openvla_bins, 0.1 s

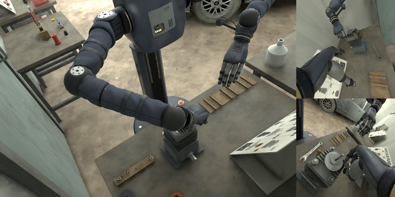R 164 96 815, 21 61 77, 63 -69 37, 0, tips 13 38 104, 19 56 106, 7 44 63, -10 43 56, -23 41 52. L 315 -97 895, 2 75 66, 52 -57 64, 96, tips 15 14 122, 21 -109 123, 4 -109 124, -13 -109 121, -28 -107 100. Base. Camera 894, -16 -66 -74

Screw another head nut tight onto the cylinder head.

128 127 127 127 128 126 0 125 121 133 126 135 134 128 128 128 128 128 128 128 127 129 128 128 128 128 128 128 255 128 128 128 128 128 128 128 128 128 128 128 128 128 128 128 128 128 128
